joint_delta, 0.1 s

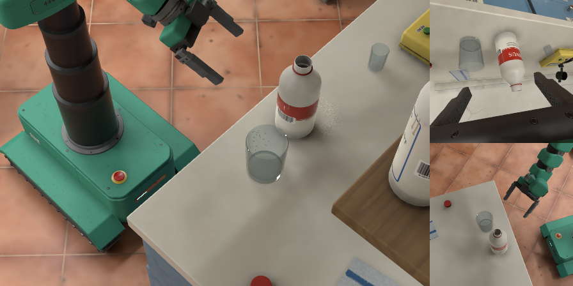R joints 12 6 21 34 -33 -3 -30, 588 -4 204, 69 33 -64, -44 90 0, 110. Torso joints 403. Camera 1157 -602 1171, -39 38 -84, 72 70 -1

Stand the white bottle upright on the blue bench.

done
